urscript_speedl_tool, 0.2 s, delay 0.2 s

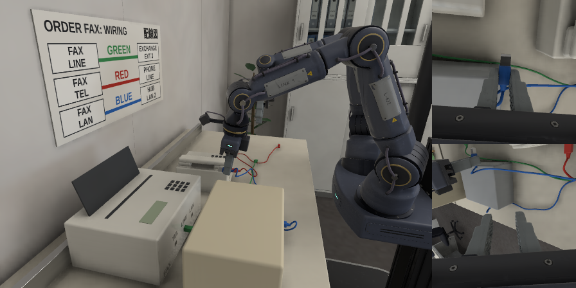R 152 245 948, -17 71 -69, 18 71 68, 28. L 42 353 757, -11 98 15, 24 -12 96, 13. Base. Camera 492, 1 34 94, 100 -2 0

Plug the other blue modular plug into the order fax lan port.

speedl(in_tool([0.000, 0.000, 0.000, 0.00, 0.00, 0.00]), a=5) # right
rq_move(191) # right
speedl(in_tool([0.041, -0.078, 0.059, 0.19, 0.01, 0.03]), a=5) # left
rq_move(255) # left
set_base([0.000, 0.000, 0.00])
